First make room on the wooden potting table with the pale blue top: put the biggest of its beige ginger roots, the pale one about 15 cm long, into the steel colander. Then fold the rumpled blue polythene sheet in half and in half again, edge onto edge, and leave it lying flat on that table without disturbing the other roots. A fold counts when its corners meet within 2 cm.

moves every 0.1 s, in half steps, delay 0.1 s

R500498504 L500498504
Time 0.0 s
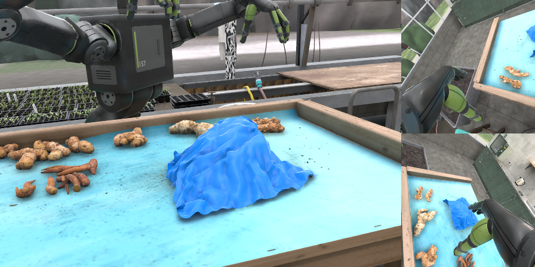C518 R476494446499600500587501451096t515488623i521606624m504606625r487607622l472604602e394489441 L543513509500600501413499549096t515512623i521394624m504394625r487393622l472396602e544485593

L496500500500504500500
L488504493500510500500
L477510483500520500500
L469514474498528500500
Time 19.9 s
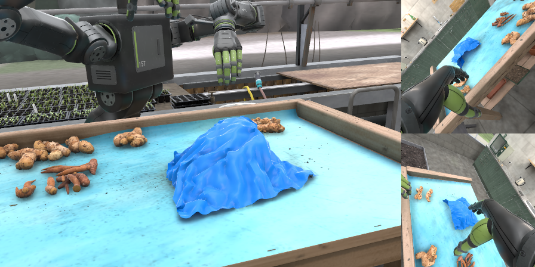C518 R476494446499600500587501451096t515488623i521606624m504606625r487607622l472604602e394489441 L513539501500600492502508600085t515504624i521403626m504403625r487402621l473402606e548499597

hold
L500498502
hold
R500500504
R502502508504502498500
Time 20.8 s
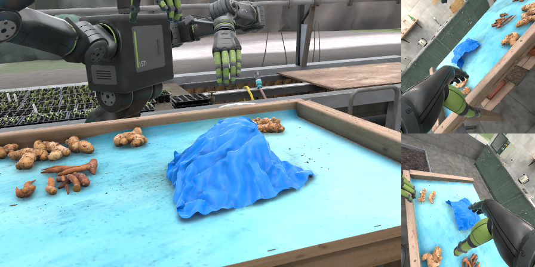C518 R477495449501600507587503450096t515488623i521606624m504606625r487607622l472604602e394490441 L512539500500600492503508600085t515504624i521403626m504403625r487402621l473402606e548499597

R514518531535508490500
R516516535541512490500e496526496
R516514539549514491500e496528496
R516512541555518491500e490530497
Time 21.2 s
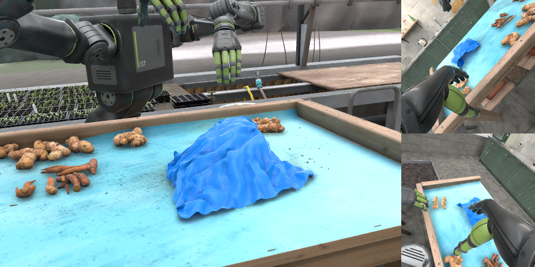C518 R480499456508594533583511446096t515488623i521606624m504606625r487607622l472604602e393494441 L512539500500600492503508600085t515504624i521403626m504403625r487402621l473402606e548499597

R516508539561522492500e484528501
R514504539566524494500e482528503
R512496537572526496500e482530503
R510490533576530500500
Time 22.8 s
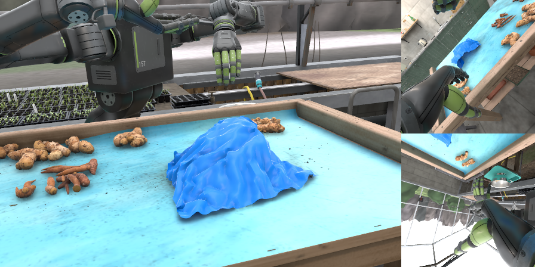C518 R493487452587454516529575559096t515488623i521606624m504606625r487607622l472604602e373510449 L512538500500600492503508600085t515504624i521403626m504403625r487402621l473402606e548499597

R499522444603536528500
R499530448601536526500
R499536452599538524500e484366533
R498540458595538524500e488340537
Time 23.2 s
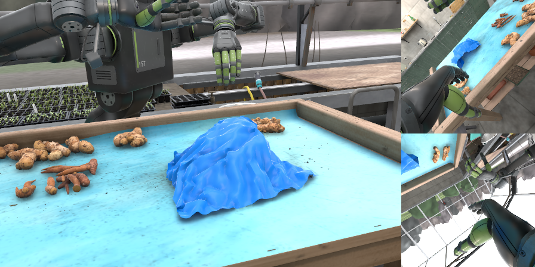C518 R494493437592484465538523590096t515488623i521606624m504606625r487607622l472604602e369509451 L513539500500600492503508600085t515504624i521403626m504403625r487402621l473402606e548499597

R502554458609544528500e504338532
R512570459626552534500e525348521
R518582463634556534500e539364512
R516588473628556532500e546390507
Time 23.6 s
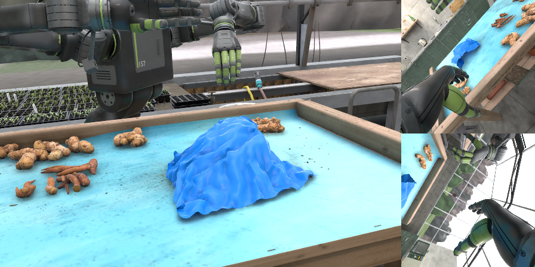C518 R491500429584514448554486583096t515488623i521606624m504606625r487607622l472604602e366493456 L512539500500600492503508600085t515504624i521403626m504403625r487402621l473402606e548499597

R509582483611552525500
R500560492579542515500
R496546498561536512500
R496544504553534511500
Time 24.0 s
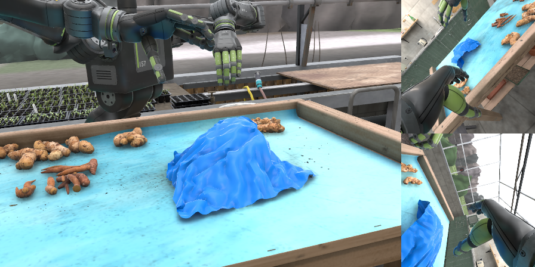C518 R492518424557569455582452531096t515488623i521606624m504606625r487607622l472604602e375476457 L513539500499600492503508600085t515504624i521403626m504403625r487402621l473402606e548499597

R498540506547532511500
R498538508542528508500
R498534508538526508500e528482496
R498530508532524508500e526480498
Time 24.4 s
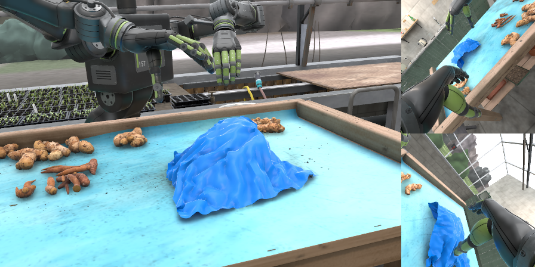C518 R490529425542587472589455493096t515488623i521606624m504606625r487607622l472604602e381470457 L512538500500600492503508600085t515504624i521403626m504403625r487402621l473402606e548499597

R498524506524520505500e522484497
R498518508518516505500e516490497
R498512506514512505500e514492499
R500508506510508503500e510496499
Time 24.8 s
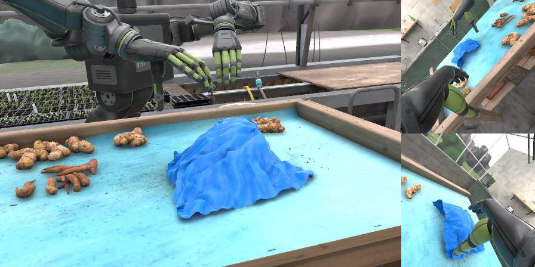C518 R490535427533593484588463471096t515488623i521606624m504606625r487607622l472604602e385467456 L513538500500600492503508600085t515504624i521403626m504403625r487402621l473402606e548498597

Re504498500
hold
hold
hold
hold
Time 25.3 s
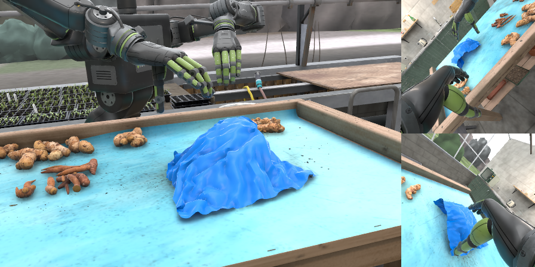C518 R489536427532594488588466466096t515488623i521606624m504606625r487607622l472604602e386466456 L512538500500600492503508600085t515504624i521403626m504403625r487402621l473402606e548499597

R498496504
R498496506
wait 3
Rt504502501i500502499
Rt530521502i501510496m500507499r500502499
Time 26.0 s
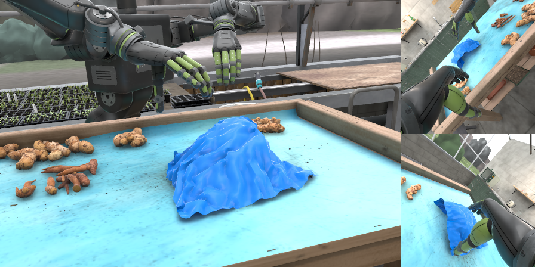C518 R489536428532594487588466466096t515488623i521606624m504606625r487607622l472604602e386466456 L513539500500600492503508600085t515504624i521403626m504403625r487402621l473402606e548499597

Rt555551491i503526485m500518496r499512496l498503498
Rt553577470i505533478m500531489r497520491l494509493
Rt518586455i504526478m500531485r496531480l490517485
Rt488565462i503516484m501522486r496523483l491516485
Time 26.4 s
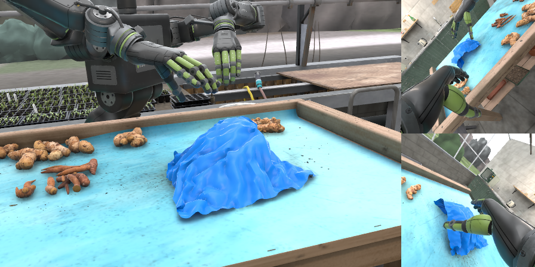C518 R489536428532594488588466466076t572537614i524629612m504627621r486619617l470607601e386466456 L513539500500600492503508600085t515504624i521403626m504403625r487402621l473402606e548499597

Ri501506493m501511491r498513489l494510489
Rt486512495i501503496m500508492r499506494
Rt491505498l498503496
Ri500501499l499502497 Lt503498501i500498499
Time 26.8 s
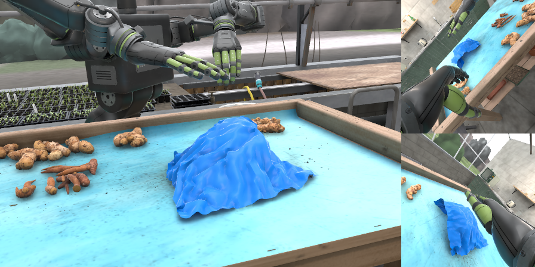C518 R489536428532594488588466466030t561601576i526641600m505650605r483643599l461620589e386466456 L513539500500600492503508600085t515504624i521403626m504403625r487402621l473402606e548499597

Rt497502499i500501499l499502497 Lt529481501i501488496m500492500r500497500
Ri500501498 Lt553454489i503474489m500480498r499485497l497495498
Ri500502497 Lt551429469i504465481m500458488r498474492l494489494
Lt519421455i504470479m500456480r496467484l490480485
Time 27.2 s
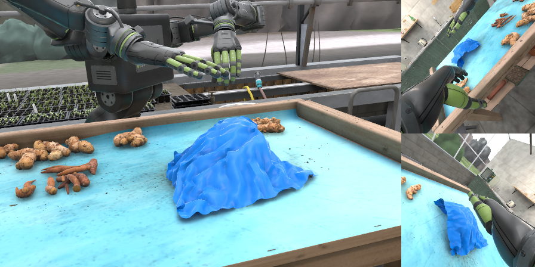C518 R489536428532594487588466466028t556604575i526641600m504653602r482645598l460620589e386466456 L513539500500600492503508600078t548484625i522389621m504393625r487397621l472401605e548499597

Rt501500500 Lt489439462m500474485r496471481l491481483
Lt481466478m501490491r498482486l494489489
Rt499500500 Lt487488493i501495495m501494493r499491492l497494494
Rt497501500 Lt492496499l499497496
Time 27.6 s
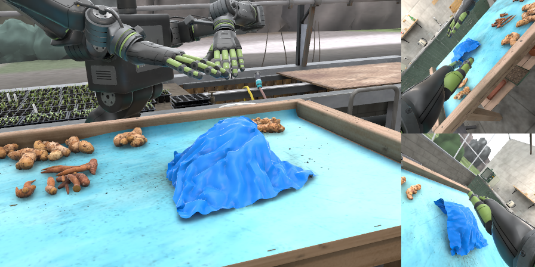C518 R489536428532594487588466466028t557603575i526640601m504653602r482645598l460620589e386466456 L512539500500600492503508600030t564401576i526360600m504352607r483359601l462381591e548499597

R500502502 Lt495498499m500497497
R500512502t499501500 Ll500498497
R500528502t501500500
R498546502500502500500
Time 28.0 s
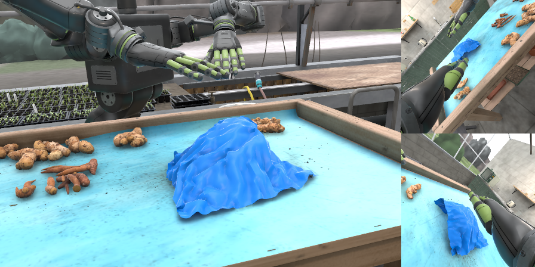C518 R489537428532594488588466466027t555604575i526640601m504653602r482645598l460620589e386468455 L513538500500600492503508600030t555396574i527356597m505347602r482355598l461378586e548499597

R498560502t501500500
R498564502t502499500
R500564502t499500500
R500564502
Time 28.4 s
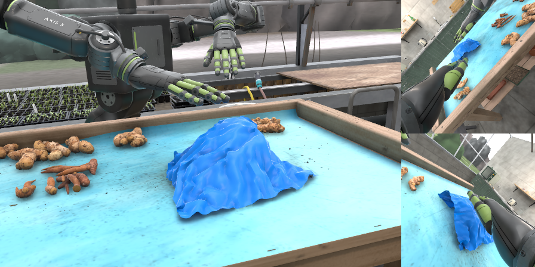C518 R489550428531594488588466465028t557603574i526640601m504653602r482645598l460620588e382484448 L512539500500600492503508600030t555396574i527356597m505347602r482355598l460377585e548499597

R498566502t499500500
R498566502500500498500
R498560500
R498550502
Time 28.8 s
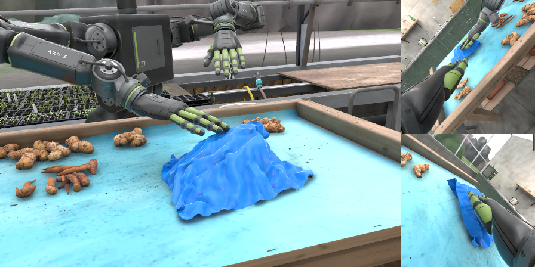C518 R489565428532594488588466466028t555604574i526640601m504653602r482645598l460620588e381500444 L513539500500600492503508600030t555396574i527356597m505347602r482355598l460377585e548499597

R498534502
R500512502
R500486502
R500458504
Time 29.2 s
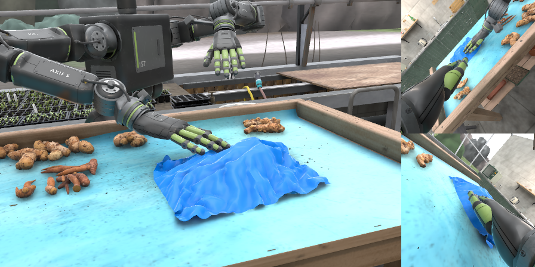C518 R489573428532594488587466466028t555604574i526640601m504653602r482645597l460621588e382507444 L513539500500600492503508600030t555396574i527356597m505347602r482355598l460377585e548499597

R500434504
R500422504e501426510
R508430504
R522456501
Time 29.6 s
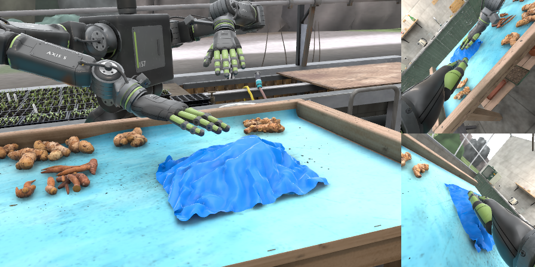C518 R489561427532594488587466465028t555604574i526640601m504653602r482645597l460621588e381497445 L512538500500600492503508600030t555396574i527356597m505347602r482355598l460377585e548499597

R532478498500498500500e513526487
R536488494498498498500e519536483
R538492494e531508484
R542498496500498498500
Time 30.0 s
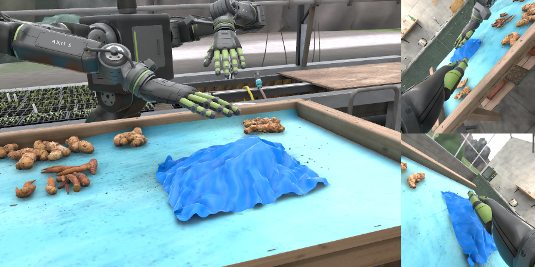C518 R495555427532594488588465466028t555604574i526640601m504653602r482645597l460621588e385497443 L513539500500600492503508600030t555396574i527356597m505347602r482355598l460377585e548498597

R546500499
R546502499498498498500e555472487
R548506497498498496500l500502497e559480487
R562510494500496496500e567490486
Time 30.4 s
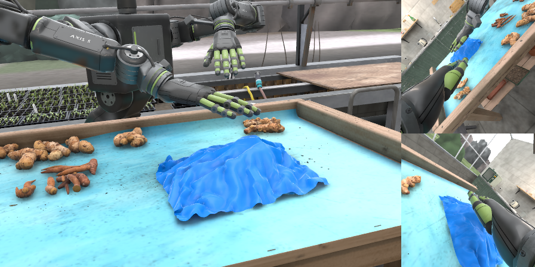C518 R505555425533594487588465467028t555604574i526640601m504653602r482645597l460621588e396491440 L513539500500600492503508600030t555396574i527356597m505347602r482355598l460377585e548498597

R566522494500496496500e571510484
R542544498
R512558501
R496562500e515544491
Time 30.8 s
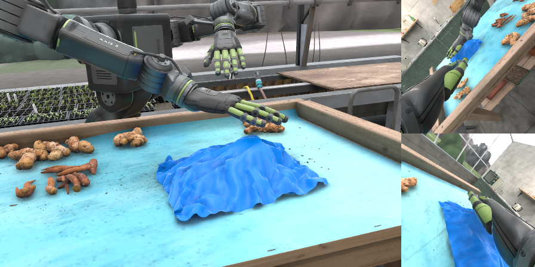C518 R517561423535593488588463469028t555604574i526641601m504653602r482645597l461621588e410493438 L513539500500600492503508600030t555396574i527356597m505347602r482355598l460377585e548498597

R496560502e520526493
R500552504
R500540502
R496522498
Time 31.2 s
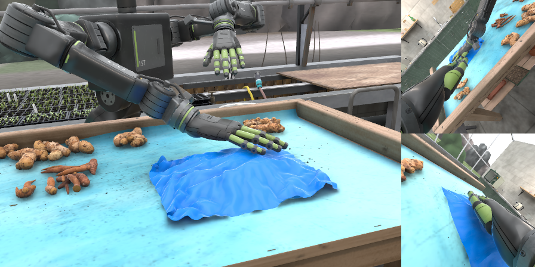C518 R516574423535593488587463469028t555604574i526641601m504653602r482645597l461621588e414498436 L512538500500600492503508600030t555396574i527356597m505347602r482355598l460377585e548498597

R494502494
R494474496e502472506
R496448500
R500428504
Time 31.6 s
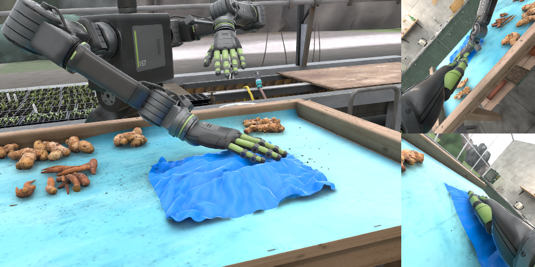C518 R516576422535593487587463469028t555604574i526641601m504653602r482645597l461621588e416496437 L513539500500600492503508600030t555396574i527356597m505347602r482355598l460377585e548498597

R500420504
R498418502
R498424502
R500444502
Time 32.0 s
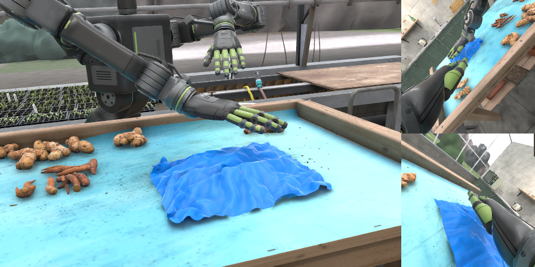C518 R516560422536593488587462469028t555604574i526641601m504653602r482645597l461621588e415482440 L513538500499600492503508600030t555396574i527356597m505347602r482355598l460377585e548499597

R500466502
R500484502
hold
R498498502
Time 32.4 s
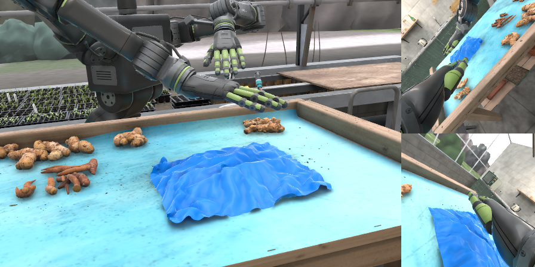C518 R516552422536593488587462469028t555604574i526641600m504653602r482645597l461621588e414475443 L513539500500600492503508600030t555396574i527356597m505347602r482355598l460377585e548499597

hold
R496498502
R490502497500498500500
R477506491500496502500
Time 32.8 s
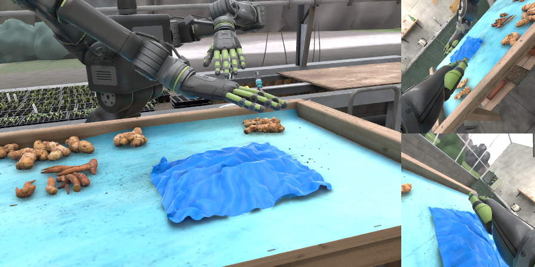C518 R515552422536593488587462469028t555604574i526641600m504653602r482645597l461621588e414475443 L513539500500600492503508600030t555396574i527356597m505347602r482355598l460377585e548499597

R455512477500492502500
R438518468500490502500
R422526459500488504500
R420532459500486504500
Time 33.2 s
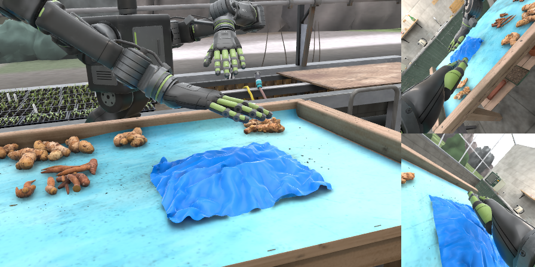C518 R505556416535593490590464474028t555604574i526641600m504653602r482645597l461621588e406480442 L512539500499600492503508600030t555396574i527356597m505347602r482355598l460377585e548499597

R436538468502488502500
R457544479502494502500l499502497
R481552491500498502500
R496556500
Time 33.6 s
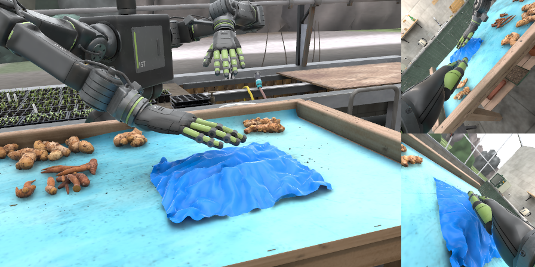C518 R493566410534594494592465481028t555604574i526641600m504653602r482645597l460621588e395490441 L512538500500600492503508600030t555396574i527356597m505347602r482355598l460377585e548499597

R500550504
R498534504
R498508502
R496482502
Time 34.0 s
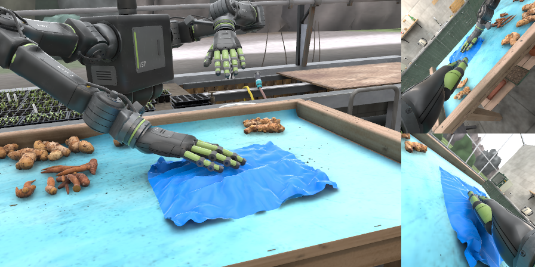C518 R493576409533594493592466481029t555604574i526641600m504653602r482645597l460621588e395499439 L513539500500600492503508600030t555396574i527356597m505347602r482355598l460377585e548499597

R488458507
R475446511500498502500 L500498502
R459444512500496506500 L496502496498498500500
R443450513501494512500 L493504488498496500500
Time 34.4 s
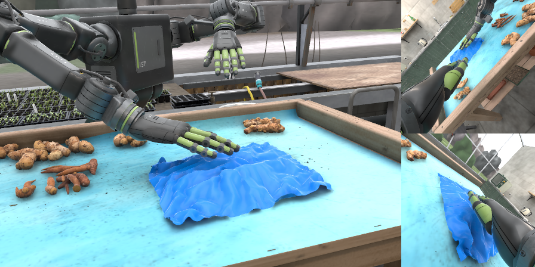C518 R489567411533594494592466482029t555604574i526641600m504653602r482645597l460621588e392493441 L513539500500600491502509600030t555396574i527356597m505347602r482355598l460377585e548499597

R427458516503492520500 L488510469498494500500
R413464519502488528500 L483518447496490498500
R405466518504486532500 L476526428494488500500
R403466520504484532500e499422546 L473530416492486500500
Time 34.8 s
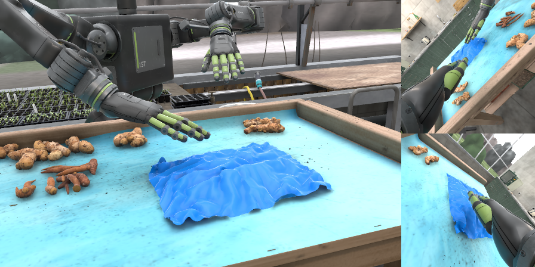C518 R473559413519598496597481489029t555604574i526641600m504653602r482645597l460621588e388477449 L510542491501599489497511599030t555396574i527356597m505347602r482355598l460377585e547500590

R409468521504484530500e500438540 L471534410492484500500
R421474519504486528500 L469534408490482497500
R441480515503490522500 L469534408490482497500
R463486510501494514500 L469532410490484499500e443524416
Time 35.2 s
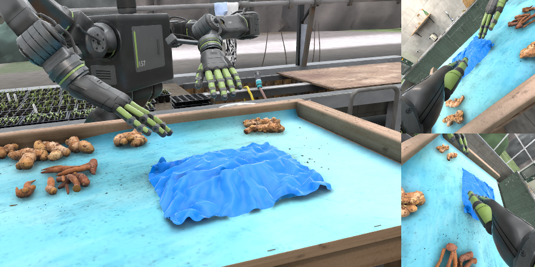C518 R454554417499600500600501499029t555604574i526641600m504653602r482645597l460621587e387463458 L504549470503599484485516598030t555396574i527356597m505347602r482355598l460377585e540504571

R482492507502496508500l500502497 L475534416492486500500
L482536427494488498500
L491540441
R500496504 L499546452496498500500e460550466
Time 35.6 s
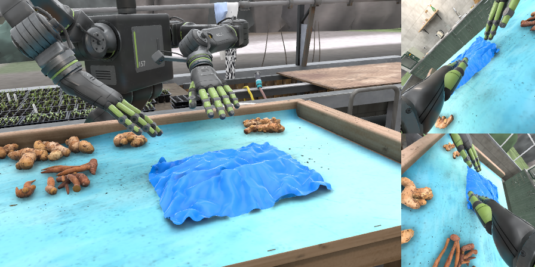C518 R450552417495600500600505501029t555604574i526641600m504653602r482645597l461621588e388460460 L500557452505598481476519595030t555396574i527356597m505347602r482355598l460377585e528510556

L505548456e462554472
L506548460
L506544472
L503540486
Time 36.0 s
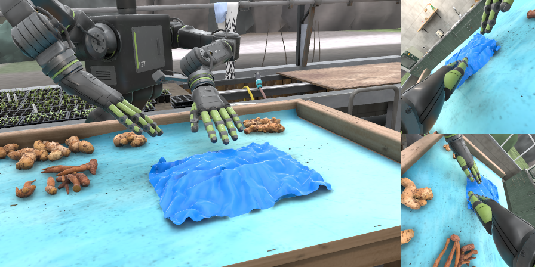C518 R450552417495600500600505501029t555604574i526641600m504653602r482645597l461621588e389459461 L501568443505598480476520595030t555396574i527356597m505347602r482355598l460377585e520519549

L500534496e482536495
L500528502e486536497
L500516504e490524497
Ri501502497
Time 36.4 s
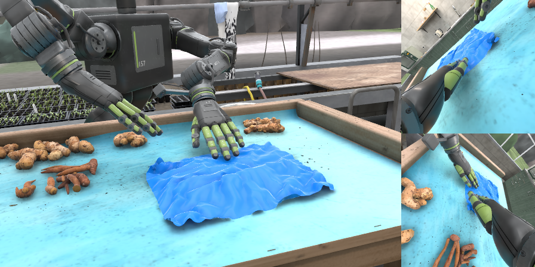C518 R450552417495600500600505501029t555604574i526641600m504653602r482645597l461621588e389459460 L501575441505598480476521595030t555396574i527356597m505347602r482355598l460377585e517526548

hold
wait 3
Ri500503496 L500498504
L500496506
hold
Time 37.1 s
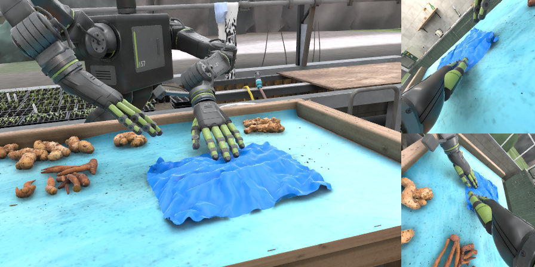C518 R450552417495600500600505501028t555604574i527641600m504653602r482645597l461621588e389459460 L501575441505598480476521595030t555396574i527356597m505347602r482355598l460377585e517527548

hold
R500500504 L500498504
R500508504 L500502504
R500518506 L500506504
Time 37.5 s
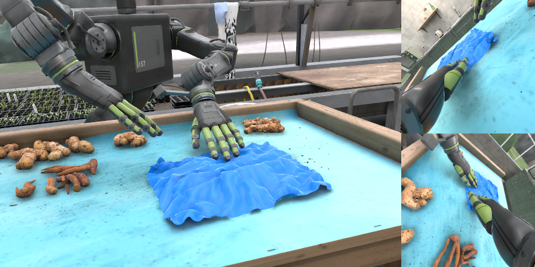C518 R450553417495600500600505501028t555604574i527641600m504653602r482645597l461621587e389459460 L501575442505598480476521595030t555396574i527356597m505347602r482355598l460377585e517527548

R498534508
R498548508
R498548506
R498540506
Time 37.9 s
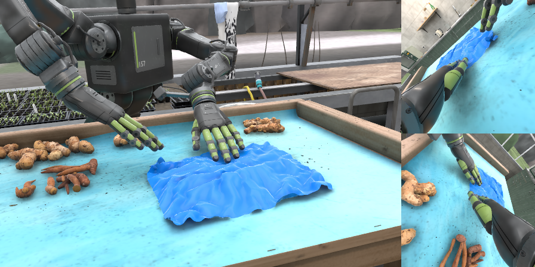C518 R450561418494600500600506501029t555604574i527641600m504653602r482645597l461621587e388463457 L501576442505598480476521595030t555396574i527356597m505347602r482355598l460377585e517528548

R498534506
R496530506
R488518505
R480506507
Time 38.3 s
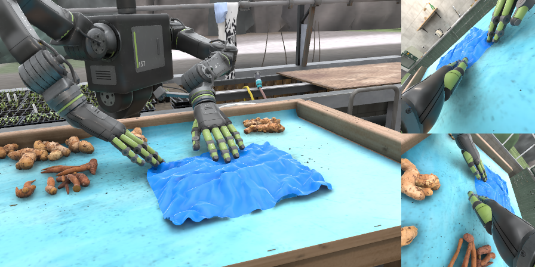C518 R449569419494600500600506501029t555604574i527641600m504654602r482645597l460622587e388468454 L501576442505598480476521595030t555396574i527356597m505347602r482355598l460377585e517528548

R475498511
R473498510
R473496508
R475496509
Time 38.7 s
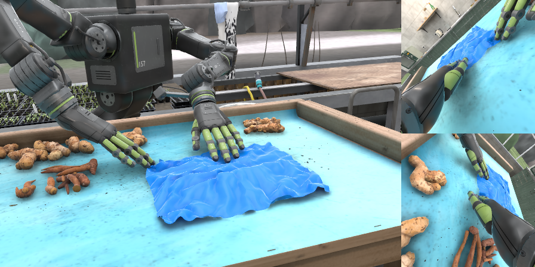C518 R444570420495600500600505501029t555604574i527641600m504653602r482645597l460622587e385468455 L501576442505598480476521595030t555396574i527356597m505347602r482355598l460377585e517528548

R479496509
R483498509
R490498505
hold
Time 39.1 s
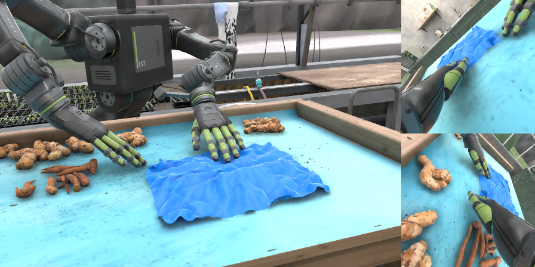C518 R440570422495600500600505501029t555604574i527641600m504653602r482645597l460622587e382467458 L501576442505598480476521595030t555396574i527356597m505347602r482355598l460377585e517528548

R498496502
Rl499502497
hold
R500486502 L498502502
R502476502 L500506502
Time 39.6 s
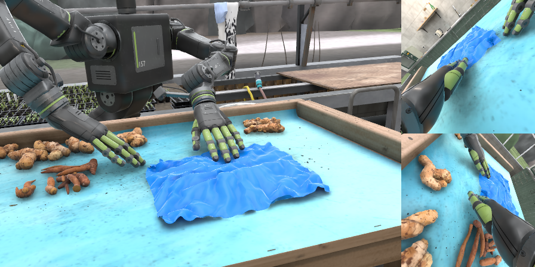C518 R440569422494600500600506501029t555604574i527641600m504653602r482645597l460622587e382467458 L501576442505598480476521595030t555396574i527356597m505347602r482355598l460377585e517528548

R514470501 L500506504
R526472498 L500506504
R532488494 L500506502
R532508494 Lm500503503
